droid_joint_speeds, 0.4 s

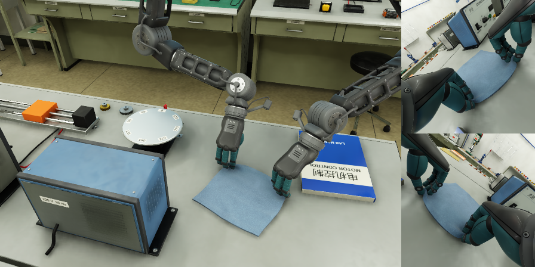R joints 6 17 -71 98 -29 -76 81, 319 20 17, 6 -1 -100, 100 -6 6, 4, tips 15 35 126, 21 53 126, 4 53 125, -13 51 122. L joints 0 49 -50 107 12 -31 30, 371 171 17, 5 -3 -100, -84 54 -6, 4, tips 15 -35 125, 21 -54 126, 4 -53 125, -13 -53 122. Torso joints 512. Base. Camera 1004 160 680, -74 -25 -62, -31 95 -2

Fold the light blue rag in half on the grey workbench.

[0.00, 0.00, 0.00, 0.00, 0.00, 0.00, 0.00, 1.00, 0.001, 0.020, -0.008, 0.000, -0.011, -0.004, 0.000, -0.005, -0.003, 0.000, -0.003, 0.000, 0.00, 0.00, 0.00, 0.00, 0.00, 0.00, 0.00, 1.00, 0.000, -0.007, -0.003, 0.000, 0.010, 0.000, 0.000, 0.009, 0.000, 0.000, 0.007, 0.000, 0.000, 0.000, 0.000, 0.000]
